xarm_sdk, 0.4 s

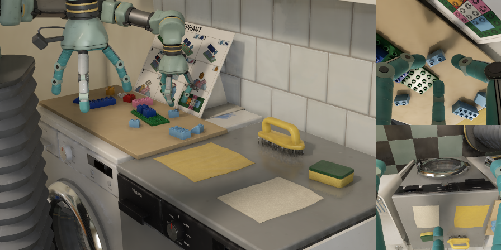R 400 -377 318, 0 0 -100, 0 100 0, 142, tips 0 -82 147, 71 41 147, -71 41 147. L 574 343 74, 0 0 -100, 99 16 0, 42, tips 0 29 147, 25 -15 147, -25 -14 146. Base. Camera 554 -1562 664, 3 94 -34, 100 -4 -3
right.set_servo_cartesian([400.2, -376.8, 318.0, 179.9, 0.0, 179.9])
right.set_gripper_position(850)
right.move_thumb(0.0, -81.8, 146.7)
right.move_index(70.7, 40.7, 146.7)
right.move_middle(-70.7, 40.7, 146.7)
left.set_servo_cartesian([574.1, 343.3, 73.7, -179.9, 0.0, 99.4])
left.set_gripper_position(249)
left.move_thumb(0.0, 29.0, 146.7)
left.move_index(24.7, -14.6, 146.9)
left.move_middle(-25.1, -14.1, 146.4)
base.move(0.0, 0.0, 0.0)

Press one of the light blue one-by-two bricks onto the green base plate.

right.set_servo_cartesian([400.5, -376.7, 317.9, 179.9, -0.1, 179.9])
left.set_servo_cartesian([574.0, 343.8, 40.1, -179.9, 0.0, 99.9])
left.set_gripper_position(250)
left.move_thumb(0.0, 29.1, 146.7)
left.move_index(24.7, -14.7, 146.9)
left.move_middle(-25.2, -14.1, 146.4)
base.move(0.0, -0.1, 0.0)
